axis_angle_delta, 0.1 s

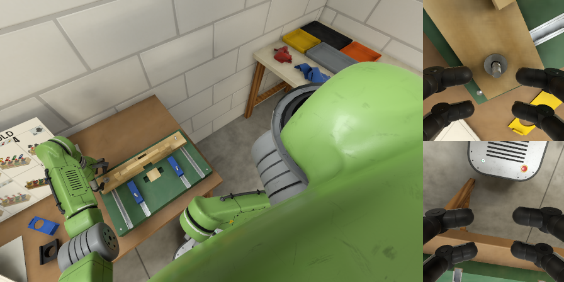R 149 -61 121, 1 0 -100, -21 98 0, 33, tips 19 -24 131, 18 25 131, -18 24 131, -18 -24 131. L 565 169 72, 0 0 -100, -85 52 0, 37, tips 18 26 131, 18 -26 131, -18 -26 130, -18 26 131. Base. Camera 85 -41 815, 40 -31 -86, -61 -79 0

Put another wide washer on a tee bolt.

right position: -2.5 0.1 -0.4; rotation: 0.57 0.82 0.00 0.6; gripper: 3.3; index: 0.0 0.0 0.0; middle: 0.0 0.1 0.0; ring: 0.0 0.0 0.0
left position: -3.2 0.5 1.8; rotation: 0.00 0.01 -1.00 8.0; gripper: 2.8; thumb: 0.0 -0.5 -0.1; index: 0.0 0.5 -0.2; middle: 0.0 0.5 -0.1; ring: 0.0 -0.5 -0.2
